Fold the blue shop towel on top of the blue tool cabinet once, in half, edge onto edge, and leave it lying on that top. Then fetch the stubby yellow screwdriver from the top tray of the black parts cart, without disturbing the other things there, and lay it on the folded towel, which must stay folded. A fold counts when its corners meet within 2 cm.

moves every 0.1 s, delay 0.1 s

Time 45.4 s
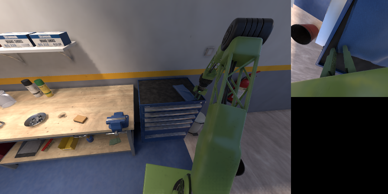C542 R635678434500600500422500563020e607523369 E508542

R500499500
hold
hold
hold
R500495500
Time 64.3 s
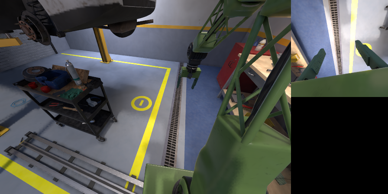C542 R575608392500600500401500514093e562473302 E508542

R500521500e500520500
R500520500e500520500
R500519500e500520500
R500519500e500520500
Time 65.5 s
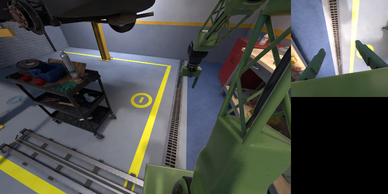C542 R575606392500600500401500514093e562473300 E508542

hold
B500501501
B500503507
B501508518
B503514530
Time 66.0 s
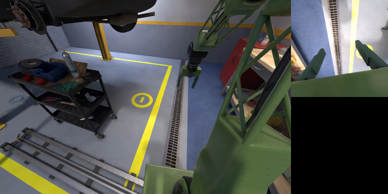C542 R575606392500600500401500514093e563473300 E508542

B504519540
B505523549
B508526557
B510530564
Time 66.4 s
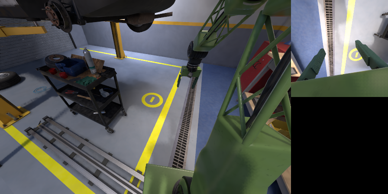C542 R575606392500600500401500514093e565473300 E508542

B511533570
B514534574
B517533576
B519533576
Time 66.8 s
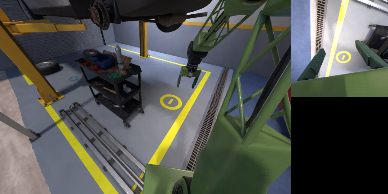C542 R575606392500600500401500514093e565473299 E508542

R500500500 B521531575
B522528572
B521526567
B520522561
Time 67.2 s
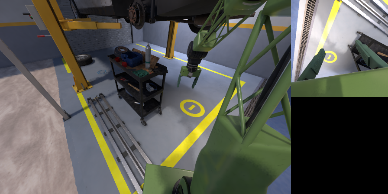C542 R575607392500600500401500514093e565473299 E508542

B519518554
B516514545
B513510535
B509507524
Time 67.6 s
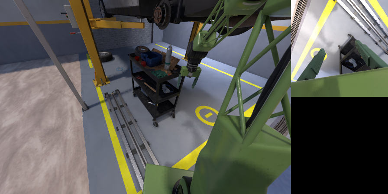C542 R575606392500600500401500514093e563473300 E508542

B504504513
hold
hold
hold
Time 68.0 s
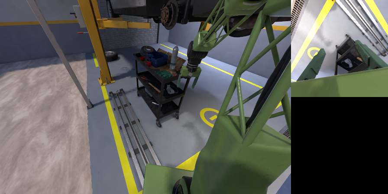C542 R575606392500600500401500514093e562473301 E508542

hold
R501500505500501500500
R502500512500502500500
R503501522500503500500
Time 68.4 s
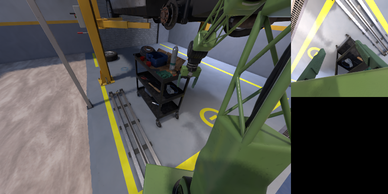C542 R575606393500600500401500515093e562474301 E508542

R504501531500505500500
R506501541500507500500
R507501547500507500500
R507502550500508500500
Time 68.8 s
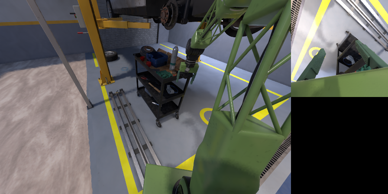C542 R577606409500600500403500523093e564477312 E508542

R507502550501508500500
R507501549501508500500
R508501549501508500500
R508502549500507499500
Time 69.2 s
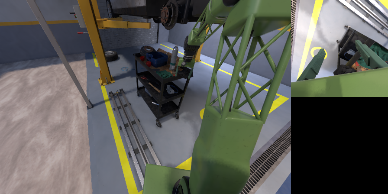C542 R580607431499600500406500535093e566485330 E508542

R507502548500507499500
R505501543501507500500
R505500535501506500500
R504500525501504500500
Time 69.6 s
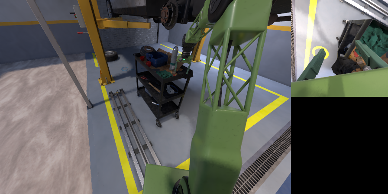C542 R583607451500600500411500545093e568495346 E508542

R502501516501502500500
R501500506
hold
hold
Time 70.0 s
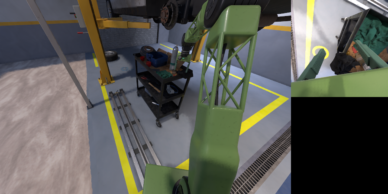C542 R584608457500600500412500548093e569499351 E508542

R500500500
hold
R500501502500501499496
R500503506501503498500
R500507512502507497484
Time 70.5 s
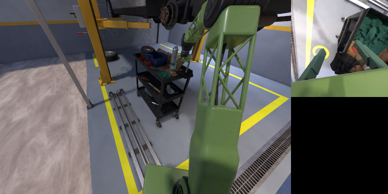C542 R584608458501600501413501549088e569499352 E508542

R501510518503511495500
R501513523504513493476
R501515525504514493500
R500515526504515493474
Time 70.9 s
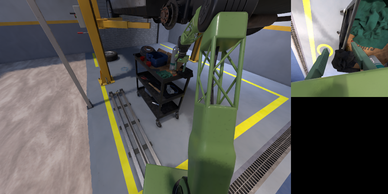C542 R585613466510599504423505563061e567503357 E508542

R501515526505515492500
R501515525505515491482
R502516522504515491500
R502517518503514492497
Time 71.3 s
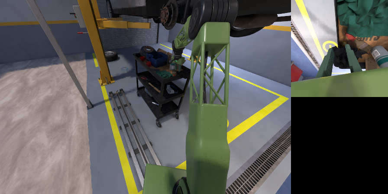C542 R585619477523597507441509580032e564510366 E508542

R504518513503513492500
R504515509502511493500
R502511506501508495500
R501505503501504497500
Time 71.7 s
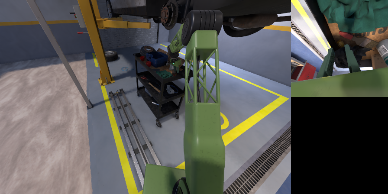C542 R586627483534594504458512590031e561518375 E508542

hold
R501500500
hold
hold
